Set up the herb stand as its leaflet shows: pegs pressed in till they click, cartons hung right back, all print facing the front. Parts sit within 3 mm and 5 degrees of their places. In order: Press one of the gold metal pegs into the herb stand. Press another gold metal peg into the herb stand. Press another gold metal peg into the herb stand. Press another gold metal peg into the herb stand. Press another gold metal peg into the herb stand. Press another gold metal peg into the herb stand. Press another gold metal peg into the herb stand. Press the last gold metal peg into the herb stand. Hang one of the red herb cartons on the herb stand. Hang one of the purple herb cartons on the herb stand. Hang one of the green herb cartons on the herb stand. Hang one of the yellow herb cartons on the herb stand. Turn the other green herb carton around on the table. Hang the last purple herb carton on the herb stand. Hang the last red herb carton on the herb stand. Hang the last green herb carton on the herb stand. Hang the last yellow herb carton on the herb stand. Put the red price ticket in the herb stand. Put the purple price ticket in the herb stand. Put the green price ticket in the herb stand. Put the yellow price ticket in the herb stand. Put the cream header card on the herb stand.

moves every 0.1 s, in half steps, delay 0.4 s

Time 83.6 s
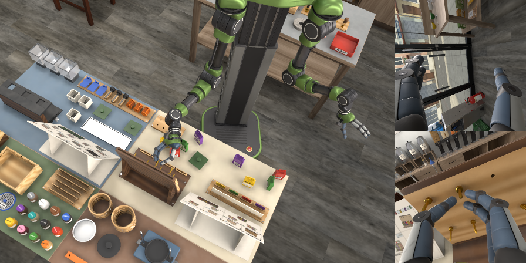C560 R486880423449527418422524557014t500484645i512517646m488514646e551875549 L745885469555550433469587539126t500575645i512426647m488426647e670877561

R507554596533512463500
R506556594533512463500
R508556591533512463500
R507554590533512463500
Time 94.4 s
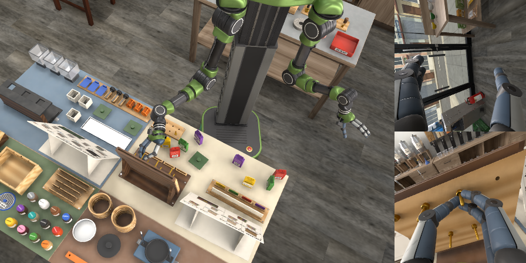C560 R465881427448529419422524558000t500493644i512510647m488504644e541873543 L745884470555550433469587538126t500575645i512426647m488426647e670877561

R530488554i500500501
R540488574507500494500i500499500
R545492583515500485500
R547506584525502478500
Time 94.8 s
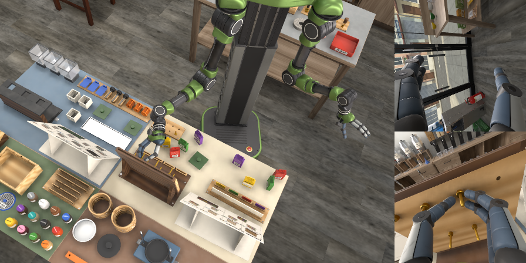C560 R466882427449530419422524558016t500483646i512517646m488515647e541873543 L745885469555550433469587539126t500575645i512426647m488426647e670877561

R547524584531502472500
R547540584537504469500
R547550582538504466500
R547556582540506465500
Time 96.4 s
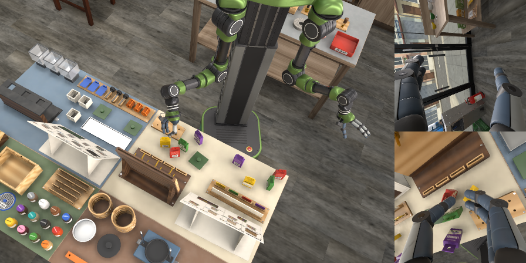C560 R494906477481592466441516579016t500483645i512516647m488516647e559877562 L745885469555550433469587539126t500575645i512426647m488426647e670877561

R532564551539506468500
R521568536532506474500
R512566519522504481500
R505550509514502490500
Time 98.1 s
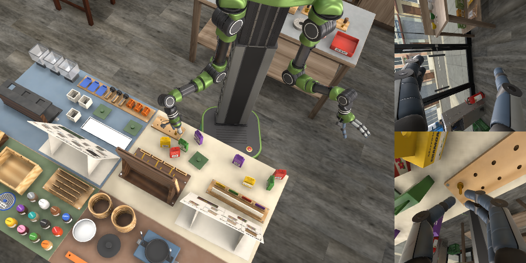C560 R505932495512599507448500586016t500483645i512516647m488516647e557877560 L745885469555550433469587539126t500575645i512426647m488426647e670877561

hold
Rt500504500i500496500m500496500
Rt500505500i500495500m500495500
Ri500495500m500495500
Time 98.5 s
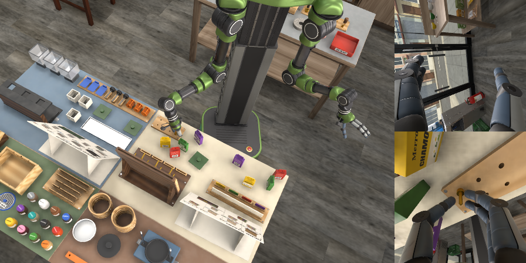C560 R505939495512599507448500586016t500483645i512516647m488516647e557877560 L745885469555550433469587539126t500575645i512426647m488426647e670877561

Rt500505500i500495500m500495500
Rt500505500i500495500m500495500
Rt500505500i500498500m500495500
Rt500505500i500501500m500495500
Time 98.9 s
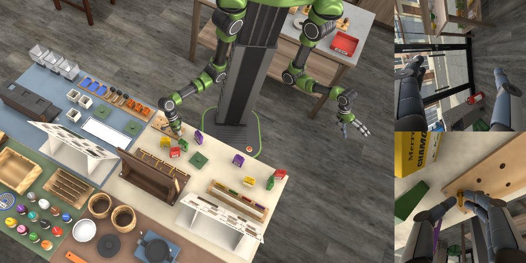C560 R505939495512599507448500586011t500486645i512514647m488513647e557877560 L745885469555550433469587539126t500575645i512426647m488426647e670877561

Rt500502499i500497499m500498499
R501496502t500506496i500492497m500496497
R501476502t500510494i500488495m500493496
R500454500496498501500
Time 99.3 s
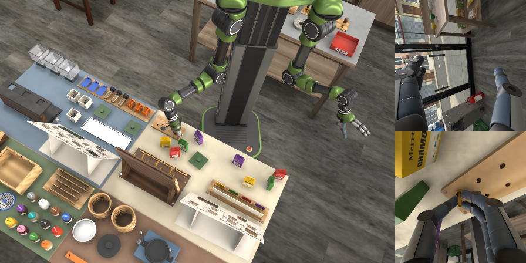C560 R505939495511599507448500586001t500491646i512510647m488507647e557877560 L745885469555550433469587539126t500575645i512426647m488426647e670877561

R503428495489496505500i500488495
R504412486479494512500m500495498
R508400471470494517500
R506396455463494523500
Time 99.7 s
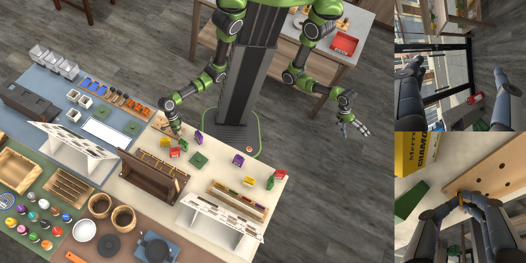C560 R505939495511599507448500586000t500494644i512510647m488503645e557877560 L745885469555550433469587539126t500575645i512426647m488426647e670877561

R503398439460494526500
R496404428458494529500
R484412423456494529500
R469418423456496529500
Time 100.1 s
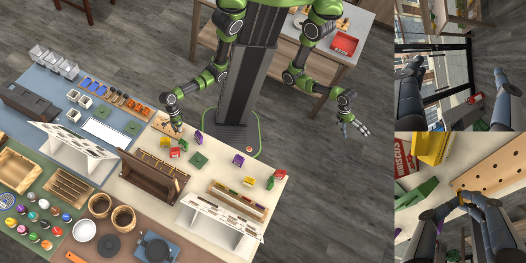C560 R505927493506600498446505584000t500494644i512510647m488502644e560877562 L745885469555550433469587539126t500575645i512426647m488426647e670877561

R452424427457496531500
R436430431459496533500
R418436440460498535500
R406440448463498536500
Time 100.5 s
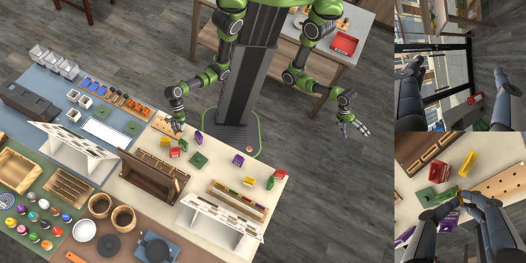C560 R505911482492597476442515580000t500494644i512510647m488502644e563877565 L745885469555550433469587539126t500575645i512426647m488426647e670877561

R393444456463498538500
R389446461463498538500
R387446464461498538500
R389446463461500536500
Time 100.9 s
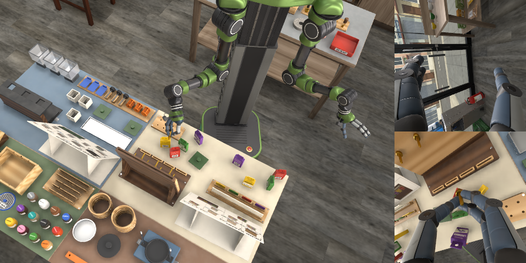C560 R496900470478586455437522574000t500494644i512509647m488502645e561877563 L745885469555550433469587539126t500575645i512426647m488426647e670877561

R395446460461500536500
R401448454460500535500
R409456445462500534500t500507498i500488495
R417466437464500533500
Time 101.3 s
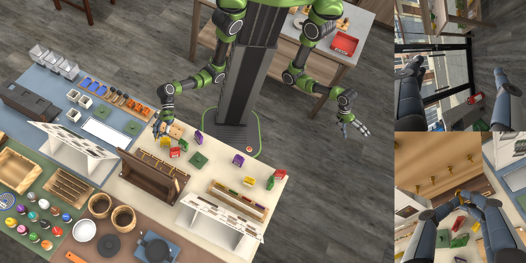C560 R479891462463569438431524569000t500494643i512509647m488502645e555877559 L745885469555550433469587539126t500575645i512426647m488426647e670877561

R431480435472500527500
R449492438483500520500t500508496i500488494
R469500457
R485500475
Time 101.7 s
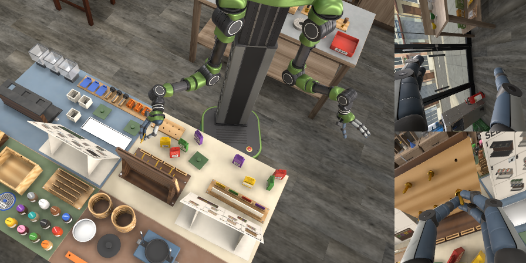C560 R462882454452547425426525563000t500494644i512509647m488502645e547875554 L745885469555550433469587539126t500575645i512426647m488426647e670877561

R495500491
hold
hold
hold
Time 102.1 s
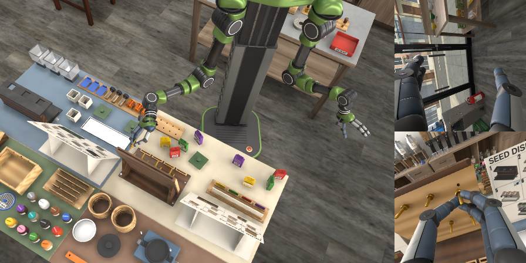C560 R453880443448531421423524560000t500495644i512508647m488502645e539873548 L745884469555550433469587539126t500575645i512426647m488426647e670877561

hold
R497500497496504501500
R494504493495508504500
R494504493495508504500t500507497i500487494m500495498
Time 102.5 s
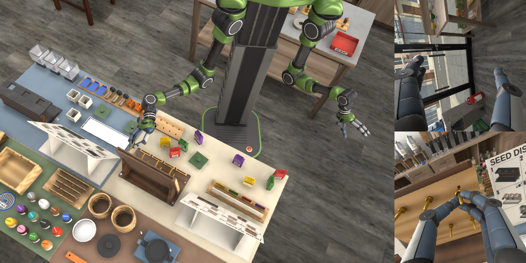C560 R452880442447530421423523560000t500495644i512508647m488502645e538873547 L745884470555550433469587539126t500575645i512426647m488426647e670877562

R496502495
R496500495
R495500491
R492500488
R492500486
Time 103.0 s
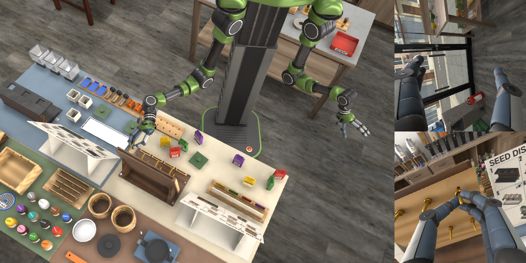C560 R451881441445528422425524562000t500495644i512508647m488502645e538873547 L745885469555550433469587539126t500575645i512426647m488426647e670877561

R493500490
hold
hold
hold
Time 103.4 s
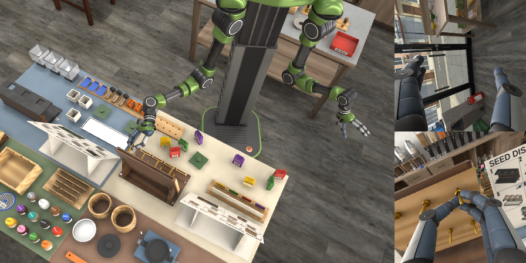C560 R450881440444528422425524562000t500495644i512508647m488502645e538872546 L745884469555550433469587539126t500575645i512426647m488426647e670877561

Ri500486493
hold
R497498497
R495500491
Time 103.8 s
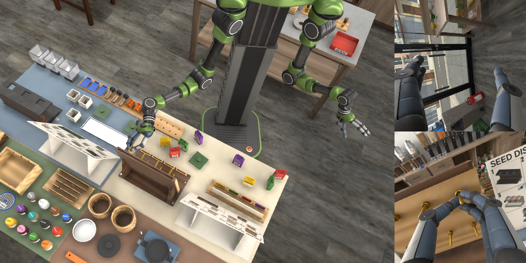C560 R450881438444528422425524562000t500495644i512508647m488502645e536872545 L745885470555550433469587538126t500575645i512426647m488426647e670877561

R492500486
R488502481
R488502481
R489502482
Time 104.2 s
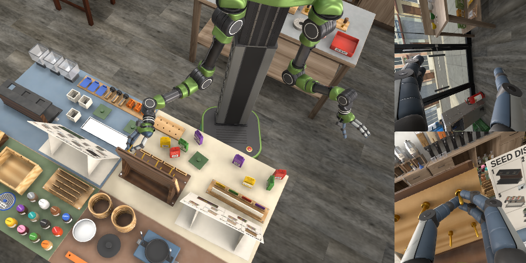C560 R449881438444528422425524562000t500495644i512508647m488502645e536872545 L745885469555550433469587539126t500575645i512426647m488426647e670877561

Rt500506499i500485493
Rt500509496i500488495
hold
hold
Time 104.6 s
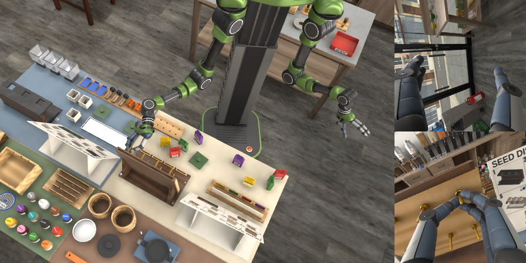C560 R449882436444528422425524562000t500495643i512509647m488502645e535871543 L745884470555550433469587538126t500575645i512426647m488426647e670877561

R492500494t500504499i500493498m500497499
R495498497t500499500i500499500m500499500
R496498501t500498501i500501500m500501500
R499498504t500496501i500502500m500502500
Rt500495501i500503499m500504499
R502496508t500490501i500506499m500509500
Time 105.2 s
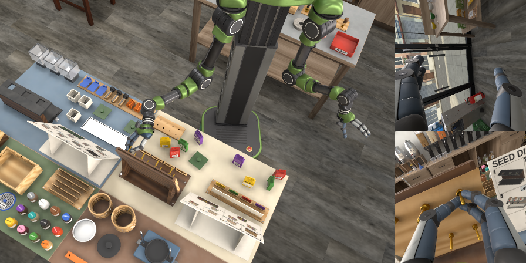C560 R449882436444527422425524562000t500496643i512511647m488503645e535871543 L745884470555550433469587538126t500575645i512426647m488426647e670877561

R514492527t500487502i500504499m500510501
R529486550t500488503i500502500
R551488562502498499500t500487501i500508500m500512501
R569490559504496501500t500483501i500516500m500519501
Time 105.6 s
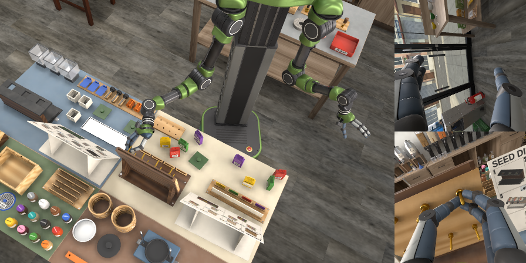C560 R449882436444528422425524562000t500495643i512513647m488505645e535871544 L745885469555550433469587539126t500575645i512426647m488426647e670877561

R594498545508494500500t500478500i500523500m500525500
R618504532512492499500t500483500m500519500
R637510519514490498500i500511500
R644512508516490499500
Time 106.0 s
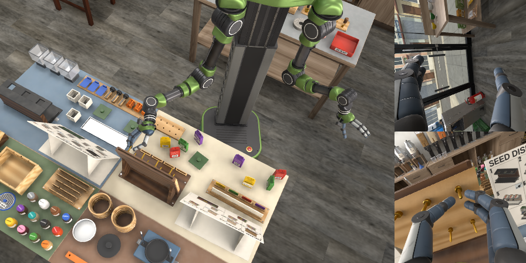C560 R452881442444528422425524562019t500480645i512517646m488516646e540873548 L745884469555550433469587539126t500575645i512426647m488426647e670877561

R648514501516488499500m500502500
R646516495516488497500
R648518492516488497500
R647520491516488497500
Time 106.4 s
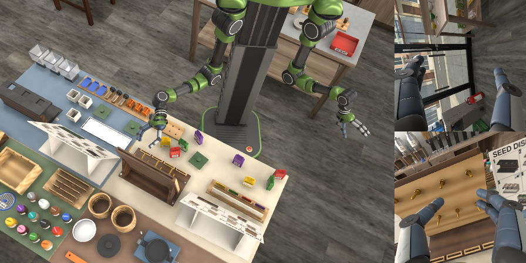C560 R468881448447533422423520561062t500460645i512539647m488539647e552876556 L745885470555550433469587539126t500575645i512426647m488426647e670877561

R647520491516488497500
R647520491516488497500
R648522492516488497500
R646522493514486498500
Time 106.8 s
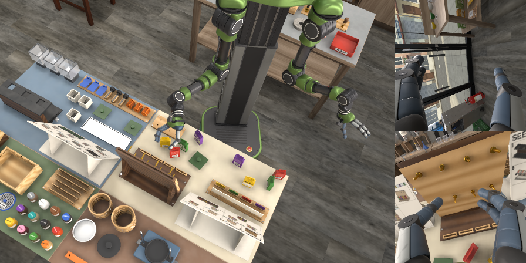C560 R492884448452540422420516558065t500458645i512540647m488541647e562877565 L745885469555550433469587539126t500575645i512426647m488426647e670877561

R646524495513486496500
R646524495513484496500
R647524497513484496500
R645524497513484496500
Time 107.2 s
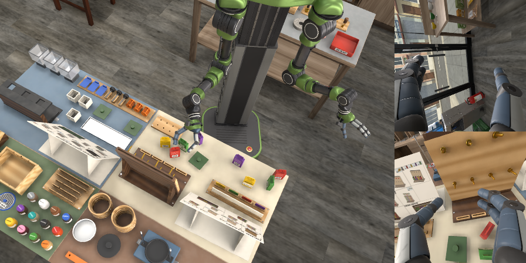C560 R515887446457548424417511554065t500458645i512540647m488541647e566876573 L745885469555550433469587539126t500575645i512426647m488426647e670877561

R646522499513484496500
R646522499513482496500
R648522501513482496500
R648522501513482496500
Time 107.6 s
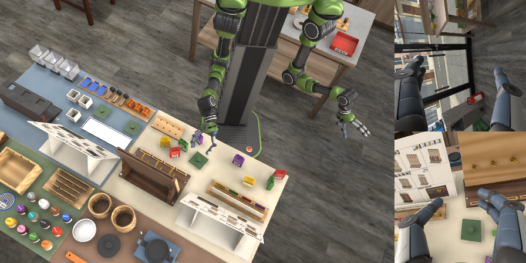C560 R539892446463554425413508548065t500458645i512540647m488541647e564875579 L745885469555550433469587539126t500575645i512426647m488426647e670877561

R648522501513484496500
R646522501512484497500
R647522503512486497500
R647520505512486497500
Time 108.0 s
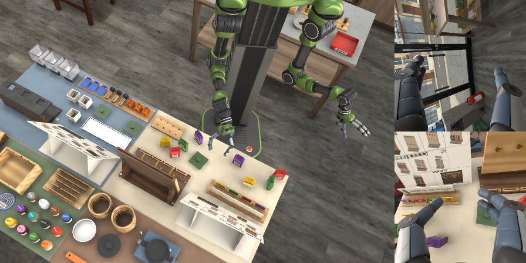C560 R562896445470560426409506541065t500458645i512540647m488541647e560875580 L745885469555550433469587539126t500575645i512426647m488426647e670877561

R647520505512486499500
R648520507512488499500
R647522505512488499500
R648522507512490497500
